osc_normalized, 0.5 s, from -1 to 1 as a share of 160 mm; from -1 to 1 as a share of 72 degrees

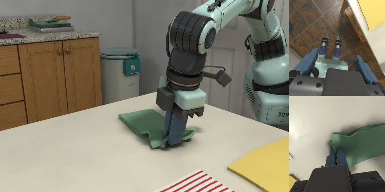R 417 -480 21, -17 -12 -98, -80 -56 21, 8. L 294 -40 251, 0 0 -100, 0 -100 0, 94. Camera 989 -483 299, -94 -9 -32, -10 99 0

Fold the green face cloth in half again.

[-0.055, -0.042, 0.218, 0.029, -0.038, -0.006, 0.90, 0.000, 0.000, 0.000, 0.000, 0.000, 0.000, -1.00]
